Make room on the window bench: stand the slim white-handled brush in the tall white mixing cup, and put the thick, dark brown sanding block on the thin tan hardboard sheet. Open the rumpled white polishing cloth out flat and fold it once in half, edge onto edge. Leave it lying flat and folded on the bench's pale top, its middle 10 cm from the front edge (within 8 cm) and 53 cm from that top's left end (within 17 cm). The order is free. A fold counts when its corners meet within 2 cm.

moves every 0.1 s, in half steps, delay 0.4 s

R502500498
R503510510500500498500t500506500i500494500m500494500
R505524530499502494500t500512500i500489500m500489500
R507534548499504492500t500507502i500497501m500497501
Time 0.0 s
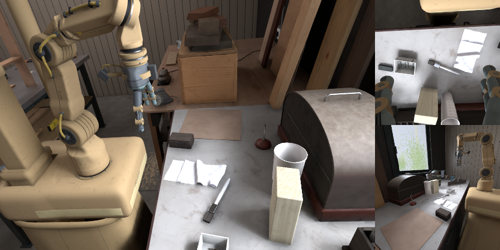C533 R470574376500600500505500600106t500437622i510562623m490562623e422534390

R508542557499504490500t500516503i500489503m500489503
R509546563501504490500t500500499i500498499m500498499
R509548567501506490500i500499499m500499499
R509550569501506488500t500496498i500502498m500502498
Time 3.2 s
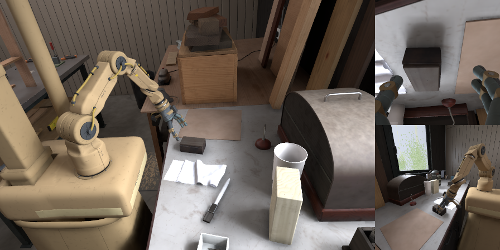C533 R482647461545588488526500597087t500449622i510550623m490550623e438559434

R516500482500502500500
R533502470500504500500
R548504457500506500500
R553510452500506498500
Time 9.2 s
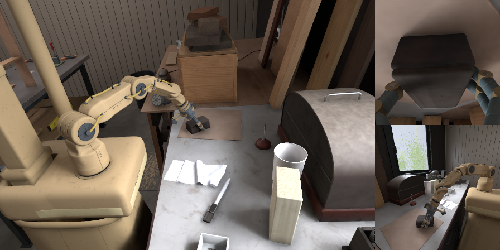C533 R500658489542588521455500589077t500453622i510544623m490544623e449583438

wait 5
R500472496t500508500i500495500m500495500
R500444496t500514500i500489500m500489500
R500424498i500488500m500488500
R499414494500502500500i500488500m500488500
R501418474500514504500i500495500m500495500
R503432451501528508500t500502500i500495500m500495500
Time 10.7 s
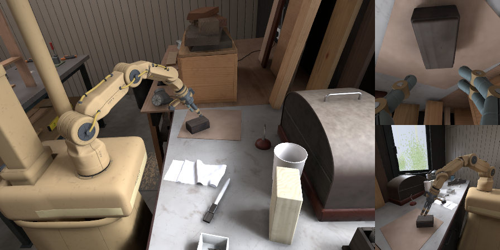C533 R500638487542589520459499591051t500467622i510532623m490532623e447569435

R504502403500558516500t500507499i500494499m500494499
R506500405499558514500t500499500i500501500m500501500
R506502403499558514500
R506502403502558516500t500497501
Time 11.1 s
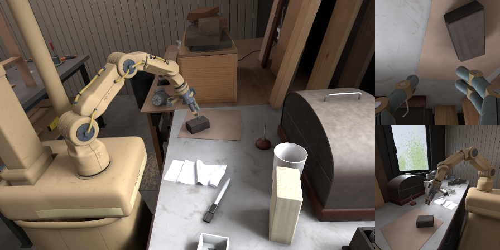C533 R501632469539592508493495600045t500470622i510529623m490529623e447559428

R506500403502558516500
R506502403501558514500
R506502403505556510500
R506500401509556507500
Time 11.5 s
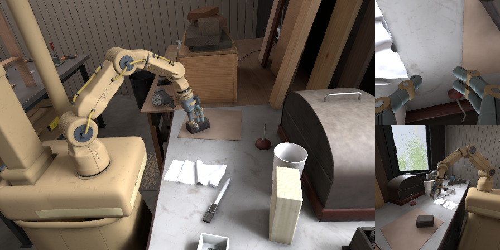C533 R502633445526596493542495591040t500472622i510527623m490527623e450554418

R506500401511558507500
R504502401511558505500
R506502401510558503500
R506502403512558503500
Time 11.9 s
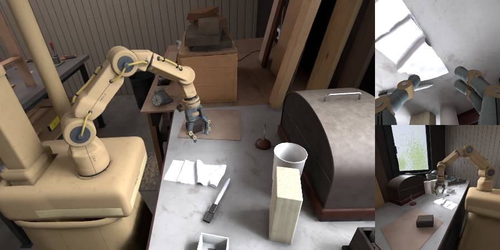C533 R502633427514598489573497569042t500471622i510528623m490528623e452552411

R504500403512556503500
R504500401512556503500
R506502401512558501500
R506504401512558501500
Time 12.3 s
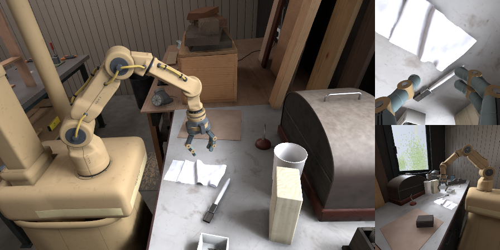C533 R503633406507600495595495531042t500471622i510528623m490528623e454549400

R504518405512554503500
R503538413510550503500
R504562437506536501500
R502576464502520500500
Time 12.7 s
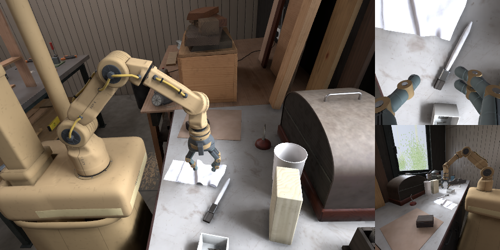C533 R504633385505600503599496487042t500471622i510528623m490528623e455550388

R502572484500510500500
R501558494
R500532498
hold
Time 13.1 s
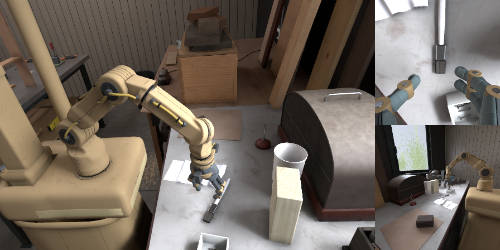C533 R504643366506599511588500452042t500471622i510528623m490528623e459559375

hold
R500500498
R500502498
R500514498
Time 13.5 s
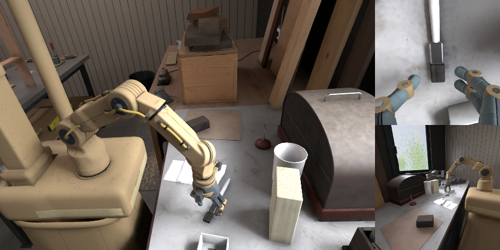C533 R504653365506599511586500450042t500471622i510528623m490528623e462563374

R500526500
R500532500
R500532500
R500528500
R500522500500500498500
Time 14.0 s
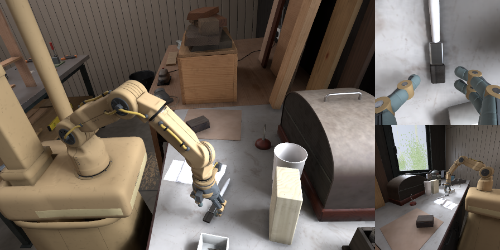C533 R504654365506599510586500450042t500471622i510528623m490528623e462564374

R500514500
hold
Rm500500501
hold
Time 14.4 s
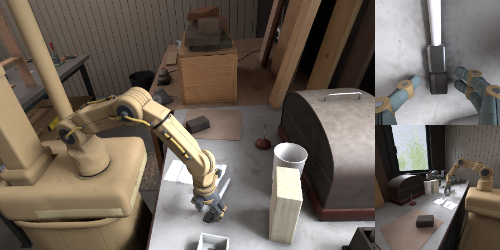C533 R504661366506599510586500450042t500471622i510528623m490528623e464568373

hold
R500504498m500499502
R500502498
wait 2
Rt500503500i500498501m500497501
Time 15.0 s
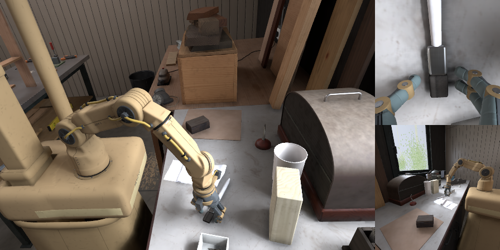C533 R504662366507599510586499450042t500471622i510528623m490528622e464568373

Rt500505500i500495500m500495500
Rt500505500m500494500
Rt500505500i500495500
R498504500t500506500i500495500
Rt500506500i500495500m500494500
Rt500506500i500495500
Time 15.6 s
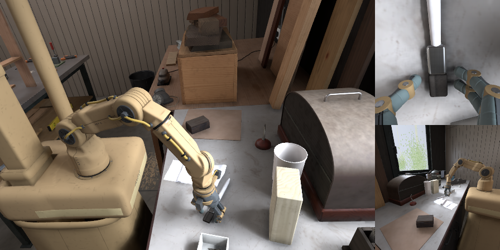C533 R504661366507599510586499450039t500473622i510526623m490527624e464568373

Rt500506500i500495500
Rt500506500i500495500m500494500
Rt500500499i500500499
Ri500500499m500494499
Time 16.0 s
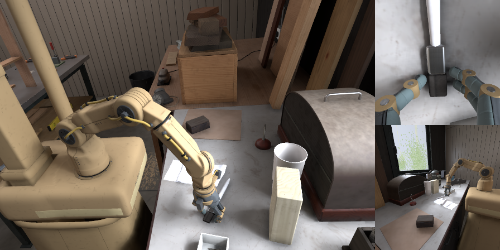C533 R504661365507599510586498450029t500480622i510520623m490526624e464568373

Rm500494499
hold
Rm500495500
Rt500499500i500501500
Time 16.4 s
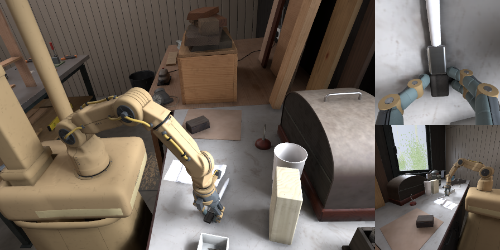C533 R504661366507599510586499450024t500483623i510519623m490524624e464568373

Rm500496500
Rm500495500
hold
Rm500495500
Rm500495500
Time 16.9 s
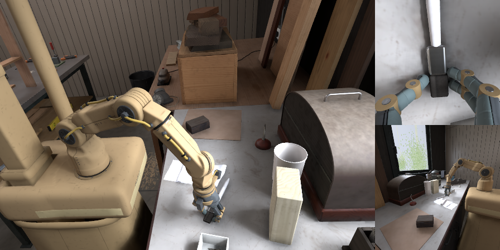C533 R504661366507599510586499450024t500482622i510519623m490521623e464568373

hold
Rm500495500
Rm500495500
hold
Rt500506498i500496499m500495498
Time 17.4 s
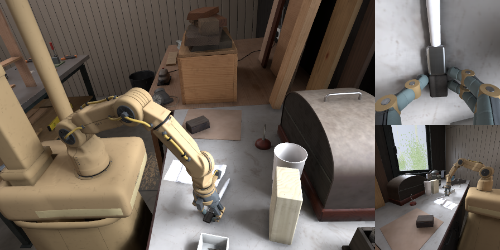C533 R504661366507599510586499450024t500481622i510520623m490519623e464568373

Rt500518493i500486496m500486495
Rt500527486i500478491m500478490
Rt500528484i500478490m500475489
R500498500i500478490
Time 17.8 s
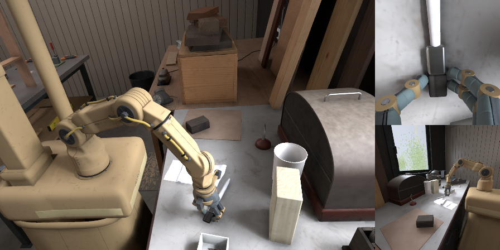C533 R504661365507599510586499450023t500481622i510520623m490518623e464568373

R500472500m500475489
R502442500498496502500
R510422503486486503500
R523410508474474505500
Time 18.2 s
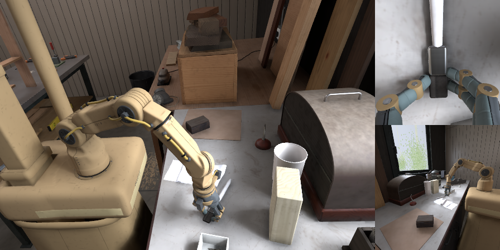C533 R504661366507599510586499450017t500485621i510516622m490517622e464568373

R529408511466464505500
R535412510460460506500
R537414510459458508500
R537414512457456509500
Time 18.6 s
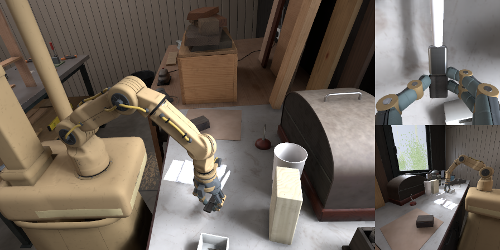C533 R507645367504600500591496460017t500485621i510516622m490517622e461560379

R535414512456456505500
R535414510456456501500
R535414510457456496500
R535414510459456492500
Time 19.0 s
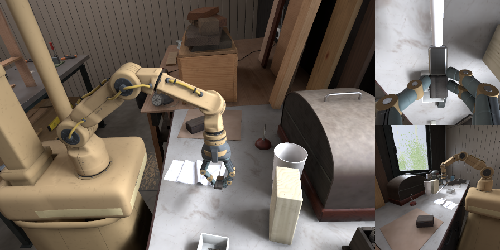C533 R513628368503597474599494488017t500485621i510516622m490517622e461557386

R533414509458458486500
R533414509460456480500
R533416511462456478500
R533418509463456476500
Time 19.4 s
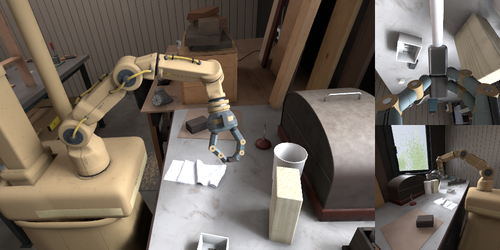C533 R521608371517583447597495523017t500485621i510516622m490517622e460555395

R539420508463456476500
R549428511465458475500
R568444515469458473500
R582460520471460473500
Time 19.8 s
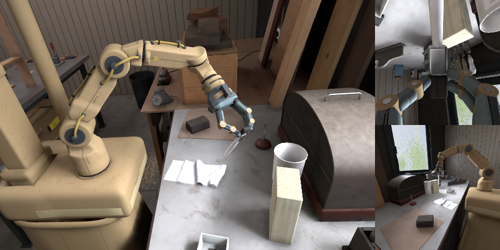C533 R529588373548560436583494556017t500485621i510516622m490517622e452548399

R589482521477466476500
R589496521486472479500
R576502516490478483500
R557504510493484487500
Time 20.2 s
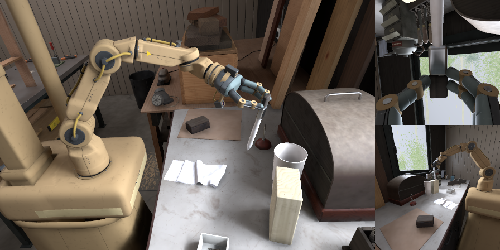C533 R545572377579529446557499582017t500485620i510516622m490517623e449545398

R531504505t500526486i500477490
R510502499500496496500
hold
hold
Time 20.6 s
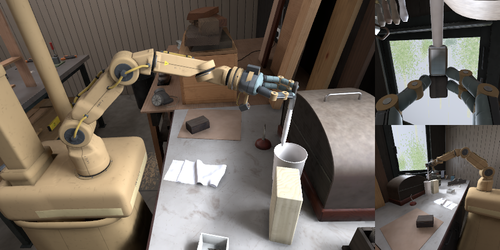C533 R562572382590514458542501591017t500485620i510516622m490517623e459554398

R504528496502500504500
R507558493505500508500
R509576493505502512500
R509586493505502514500
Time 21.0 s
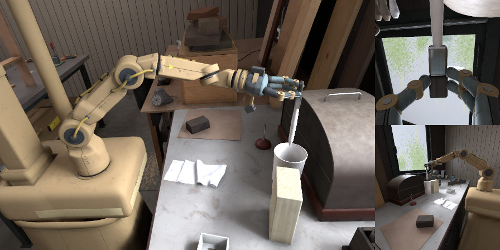C533 R563572382591513460541500591017t500485621i510516622m490517623e460555398

R509588493505500514500
R509588493507500513500
R509588493507500513500
R507586493505500514500
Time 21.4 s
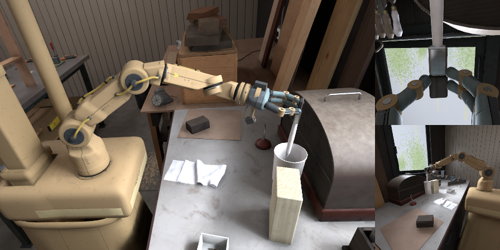C533 R565588381589521460541500591017t500485621i510516622m490517622e464561398

R508576495505500512500
R506558495505500508500
R502532496503500506500
hold
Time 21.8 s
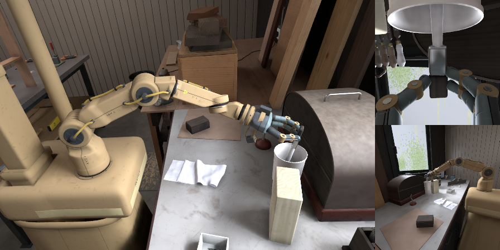C533 R567606380587530461541500591017t500485621i510516622m490517623e467568397

hold
hold
R500500498t500514494i500488495m500487495
Rt500499500i500499500m500499500
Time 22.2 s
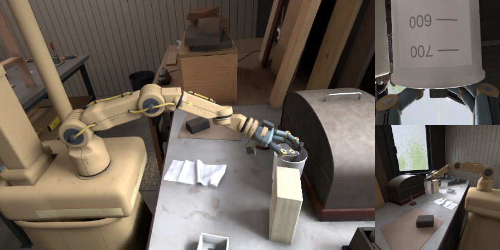C533 R568616380585536461542500591017t500485621i510516622m490517622e470576397

Ri500501500m500501500
Rt500499500i500502500m500502500
Rt500499500i500502500m500502500
Rt500498500i500502500m500502500
Rt500494500i500505500m500505500
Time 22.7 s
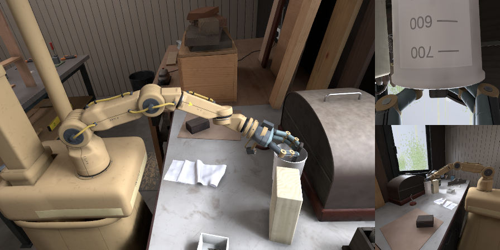C533 R568616380585536461541500591020t500483621i510517622m490517623e470576397

Rt500494500i500505500m500505500
Rt500495501
Rt500497501
Rm500501500
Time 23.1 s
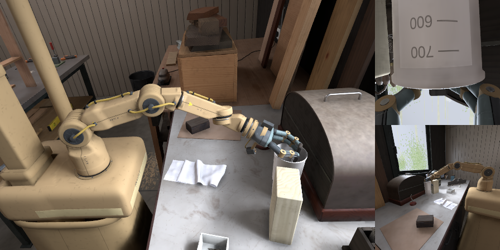C533 R568616380585536461541500591025t500481621i510520623m490520623e470576397

hold
hold
R488474503t500505500i500496500m500495500
R477450508504500502500
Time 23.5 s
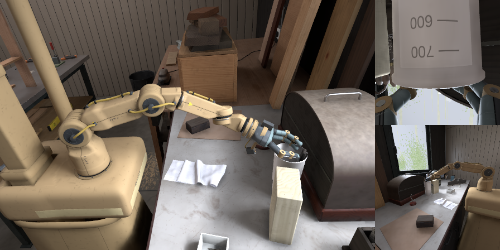C533 R568616380585536461541500591035t500475622i510524623m490524623e470576397

R461454514511504505500t500502500i500499500m500499500
R450472519519508508500t500507498i500495499m500495499
R436498525530512513500t500501500i500499500m500499500
R424520528540516520500t500505499i500497500m500496499
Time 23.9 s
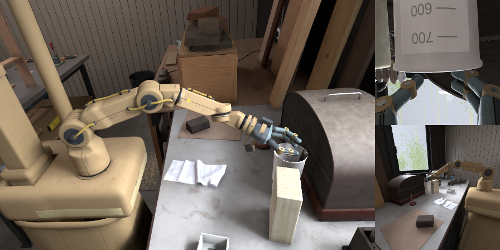C533 R566611381585537462541499591029t500478622i510522623m490521623e468570397

R417534531545520524500t500498501i500500501m500501501
R413540533545524524500
R409542536547528525500
R405542538545530527500
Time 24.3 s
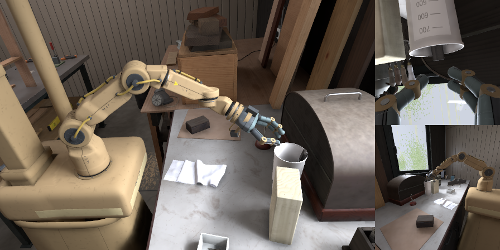C533 R554609386579549463548487587024t500481621i510519622m490519623e462560399

R401544538543534530500
R399546539543538530500
R400546541541540530500
R400548541537542530500
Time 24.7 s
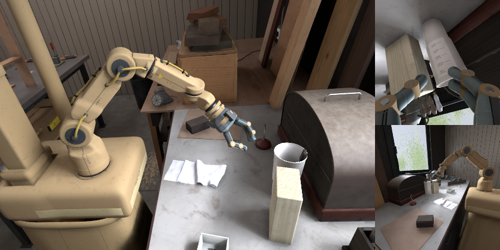C533 R532619395560575472569469565026t500480622i510520623m490520623e453549401

R400548541533546531500
R398548541531548531500
R398548541527550531500
R400548541523550530500
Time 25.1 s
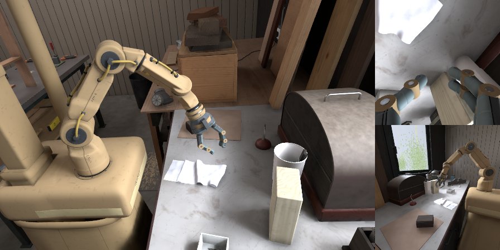C533 R509629405536592484590470531026t500480622i510519623m490520624e448545402

R409556536519546526500
R425566530514540523500
R454566519510526515500
R481556506505510508500
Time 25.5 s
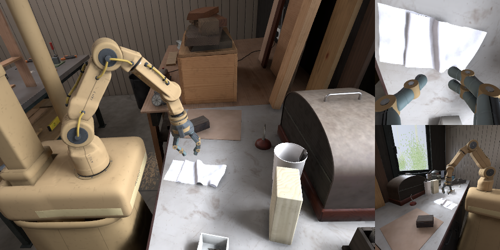C533 R489638414515599493599485495026t500480622i510519623m490520624e446544404

R494532499
R500510498
hold
R500500498500502500500
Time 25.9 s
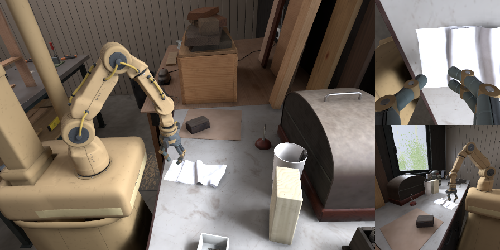C533 R475652420501600499596499471026t500480622i510519623m490520624e450548408

hold
hold
R502516500
R502532500
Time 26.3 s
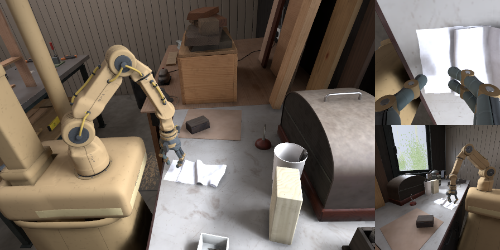C533 R475655420500600500595500470026t500480622i510519623m490520624e452551409

R502534498
R502526498
R500514498
R500504498
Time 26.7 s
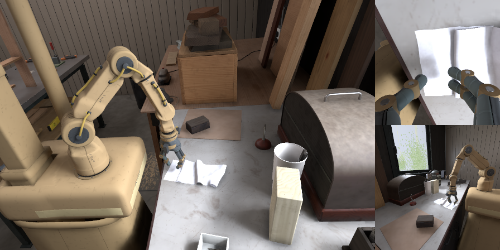C533 R475658420500600500595500470026t500480622i510519623m490520624e454553410

hold
hold
Rt500505500i500495500m500495500
hold
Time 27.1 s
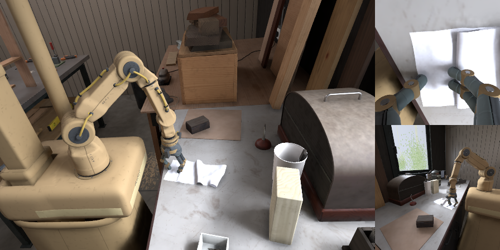C533 R475662420500600500595500470026t500480622i510519623m490520623e456556411

Ri500495500m500495500
Rt500505500i500495500m500495500
Ri500495500m500495500
Rt500504500i500495500m500495500
Rt500504500i500495500m500495500
Rt500504500i500495500m500495500
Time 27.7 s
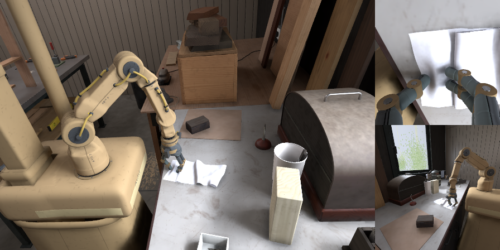C533 R475662420500600500595500470016t500484622i510515623m490515623e456556411

Rt500504500i500495500m500495500
Rt500504500i500495500m500495500
Rt500504500i500495500m500495500
Rt500504500i500495500m500495500
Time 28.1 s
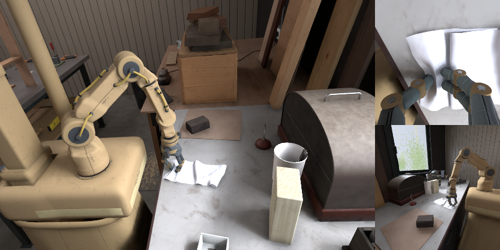C533 R475662420500600500595500470007t500489622i510510623m490510623e456556411

Rt500504500i500495500m500495500
Rt500499500i500495500m500494500
Rt500504498i500497498m500496498
Rt500507497i500495497m500495497
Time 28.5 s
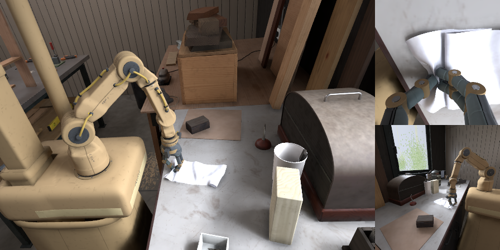C533 R475662420500600500595500470000t500493622i510504623m490505623e456556411

hold
hold
R502504498i500495498
hold
hold
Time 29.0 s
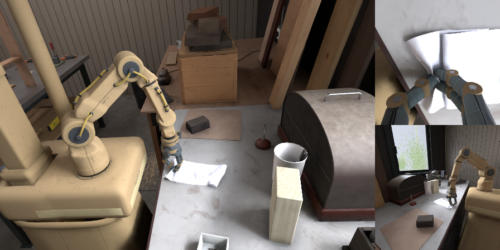C533 R475662420500600500595500470000t500493622i510503623m490504623e456556411

R505476493500502500500
R511446489498508498500
R511428475496526496500
R512422461491546493500
R511420453487556493500
R511420451487560493500
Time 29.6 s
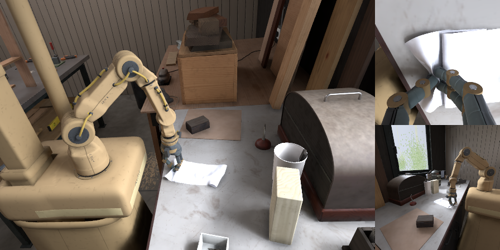C533 R475658419500600500595500468000t500493622i510503624m490504623e453552409

R513422450487560491500
R513422450485560491500
R511422449485560491500
R511420449485560491500
